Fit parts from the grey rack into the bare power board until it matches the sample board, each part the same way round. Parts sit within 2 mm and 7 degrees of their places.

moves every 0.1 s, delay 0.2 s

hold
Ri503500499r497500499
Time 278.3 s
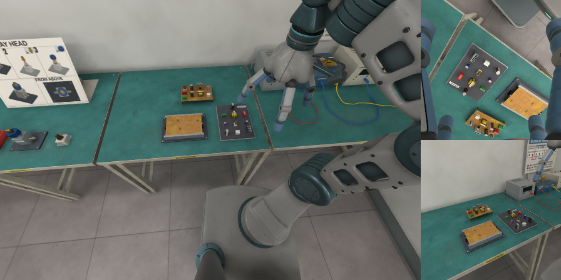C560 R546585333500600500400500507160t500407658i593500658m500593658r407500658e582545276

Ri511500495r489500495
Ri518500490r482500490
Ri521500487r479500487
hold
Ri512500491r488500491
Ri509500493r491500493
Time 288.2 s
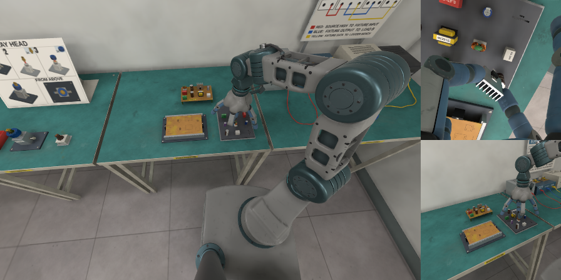C560 R523641360498600500454499411027t500478656i598500656m500524657r402500656e561549307

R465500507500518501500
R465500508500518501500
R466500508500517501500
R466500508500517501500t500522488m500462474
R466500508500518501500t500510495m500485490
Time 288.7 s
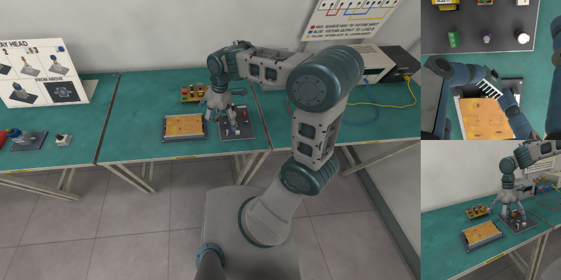C560 R504641365498600500428498431000t500490650i598500656m500506649r402500656e549552314

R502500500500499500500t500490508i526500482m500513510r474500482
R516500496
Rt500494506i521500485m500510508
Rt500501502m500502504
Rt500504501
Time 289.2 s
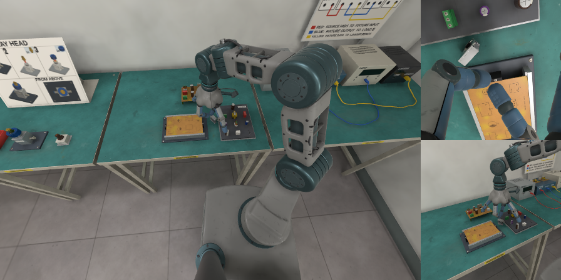C560 R499641366497600500422498437011t500483656i619500642m500513655r381500642e546552316

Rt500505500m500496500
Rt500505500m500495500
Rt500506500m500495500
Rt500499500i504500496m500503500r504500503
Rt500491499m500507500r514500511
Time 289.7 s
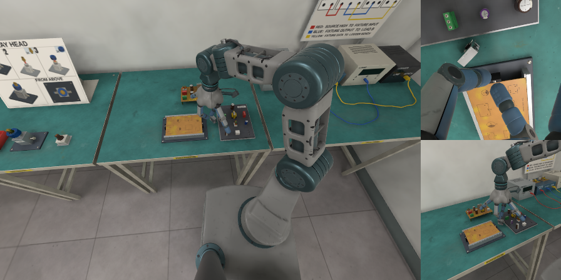C560 R499641366497600500422498437003t500489658i624500638m500510657r376500638e547552316

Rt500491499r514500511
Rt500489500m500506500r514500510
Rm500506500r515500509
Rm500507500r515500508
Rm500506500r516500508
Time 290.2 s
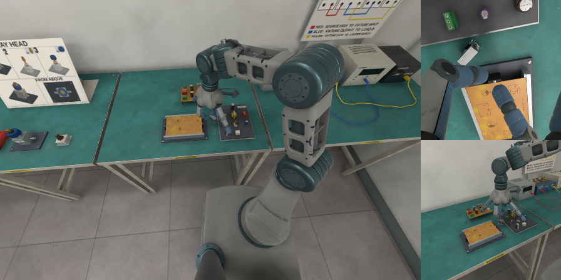C560 R499641366497600500422498437020t500478657i628500634m500517657r392500650e547552316

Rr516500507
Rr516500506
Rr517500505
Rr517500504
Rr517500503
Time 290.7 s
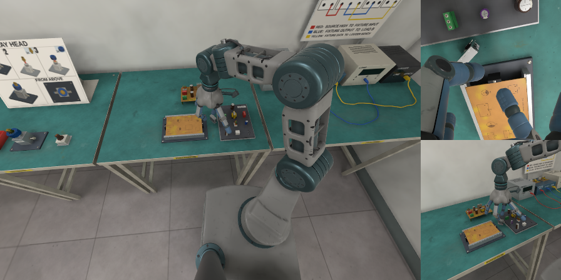C560 R499641366497600500422498437029t500476657i628500634m500524657r416500661e547552316

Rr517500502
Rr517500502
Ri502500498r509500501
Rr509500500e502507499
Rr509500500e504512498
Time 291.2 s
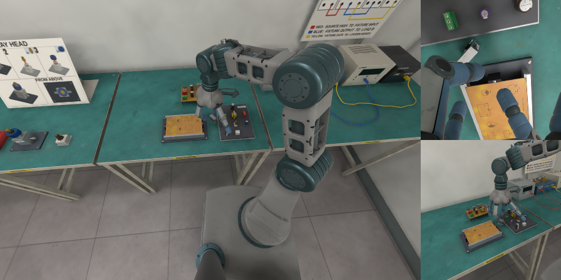C560 R499641366497600500422498437029t500476657i628500634m500524657r441500666e547552316

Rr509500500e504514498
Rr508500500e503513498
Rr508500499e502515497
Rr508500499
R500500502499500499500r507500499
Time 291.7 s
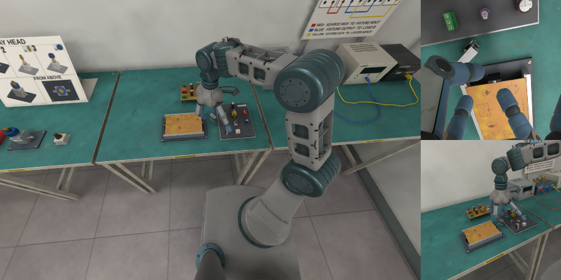C560 R499637366497600500422498437029t500476657i629500633m500524657r453500666e549555315

R500502504497500497500r507500499
R500505506495500496500
R499506507494500495500r504500499
R500506509492500493500r503500499e485522522
R499508510491499492500
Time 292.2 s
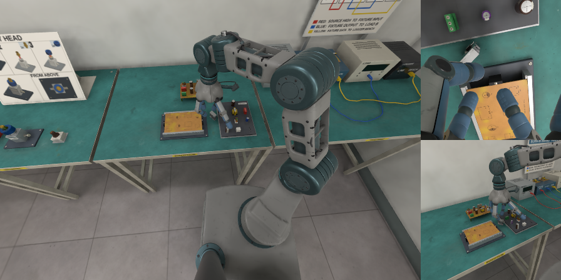C560 R499636367501600495422498437029t500476657i629500633m500524657r463500664e545556320

R500509511491499491500r502500499
R499509512491499491500r502500499e480515531
R499510512490500491500r502500499
R500510512490500491500r502500499e478511533
R498510511491500492500r502500499
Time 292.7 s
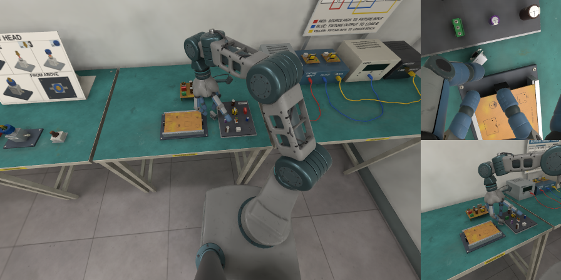C560 R500641373516596479423499436029t500476657i629500633m500524657r466500663e534568335

R499508511492499492500r502500499
R500508510492499493500r502500499
R499506509493500493500r502500499
R499505506495500495500r502500499
R500504504496500496500r502500499
